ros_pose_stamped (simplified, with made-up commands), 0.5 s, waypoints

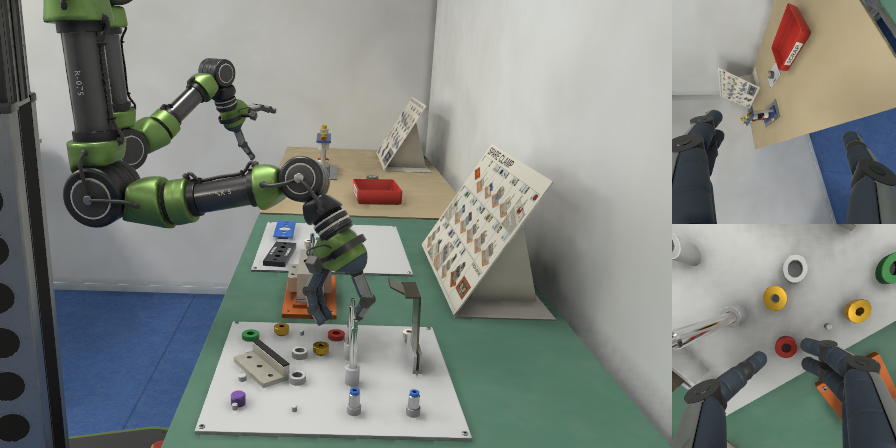R 460 -401 845, 0 0 -100, -71 71 0, 37, tips 0 -27 145, 12 26 147, -12 26 147. L 468 490 1026, 71 50 -50, -41 -28 -87, 126, tips 0 75 145, 12 -74 147, -12 -74 147. Base. Camera 189 -1301 1282, 27 92 -28, 96 -27 4
right_pose: {position: {x: 0.4597, y: -0.4015, z: 0.8448}, orientation: {x: 0.383, y: -0.924, z: 0.002, w: 0.001}}
right_gripper: {position: 0.0368}
right_thumb: {thumb_x: 0.0000, thumb_y: -0.0275, thumb_z: 0.1452}
right_index: {index_x: 0.0115, index_y: 0.0263, index_z: 0.1470}
right_middle: {middle_x: -0.0115, middle_y: 0.0265, middle_z: 0.1465}
left_pose: {position: {x: 0.4679, y: 0.4902, z: 1.0256}, orientation: {x: -0.767, y: 0.400, z: -0.232, w: 0.445}}
left_gripper: {position: 0.1261}
left_thumb: {thumb_x: 0.0000, thumb_y: 0.0752, thumb_z: 0.1454}
left_index: {index_x: 0.0115, index_y: -0.0741, index_z: 0.1465}
left_middle: {middle_x: -0.0115, middle_y: -0.0741, middle_z: 0.1465}
base: {forward: 0.0000, left: 0.0000, turn_left: 0.000}

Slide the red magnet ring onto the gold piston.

right_pose: {position: {x: 0.4589, y: -0.3996, z: 0.8212}, orientation: {x: 0.383, y: -0.924, z: 0.001, w: 0.000}}
right_gripper: {position: 0.0367}
right_thumb: {thumb_x: 0.0000, thumb_y: -0.0276, thumb_z: 0.1452}
right_index: {index_x: 0.0115, index_y: 0.0264, index_z: 0.1469}
right_middle: {middle_x: -0.0115, middle_y: 0.0263, middle_z: 0.1464}
left_pose: {position: {x: 0.4681, y: 0.4909, z: 1.0253}, orientation: {x: -0.767, y: 0.400, z: -0.232, w: 0.444}}
base: {forward: 0.0001, left: 0.0003, turn_left: 0.000}
